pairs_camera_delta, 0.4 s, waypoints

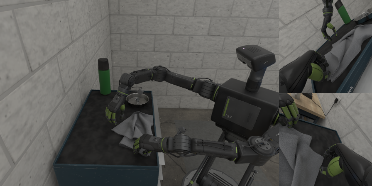R -117 146 991, -1 87 50, -62 39 -68, 30, tips 15 24 124, 21 69 126, 4 69 125, -13 70 122, -27 72 109. L 12 263 851, -38 69 62, 80 58 -16, 13, tips 15 -33 125, 21 -61 125, 4 -61 125, -13 -62 122, -27 -63 109. Camera 673, 2 -87 -49

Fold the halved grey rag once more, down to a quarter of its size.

R: position x=-5 y=+35 z=-2 rotation rx=+1.6 ry=-1.3 rz=-1.9 grip=-1 thumb thumb_x=+0 thumb_y=+0 thumb_z=+0 index index_x=+0 index_y=+0 index_z=+0 middle middle_x=+0 middle_y=+0 middle_z=+0 ring ring_x=+1 ring_y=+0 ring_z=+0 little little_x=+0 little_y=+0 little_z=+0 | L: position x=+0 y=+1 z=+0 rotation rx=+0.1 ry=+0.0 rz=+0.0 grip=+3 thumb thumb_x=-1 thumb_y=+4 thumb_z=+0 index index_x=+0 index_y=-1 index_z=+0 middle middle_x=+0 middle_y=+0 middle_z=+0 ring ring_x=+0 ring_y=+0 ring_z=+0 little little_x=+0 little_y=+0 little_z=+0
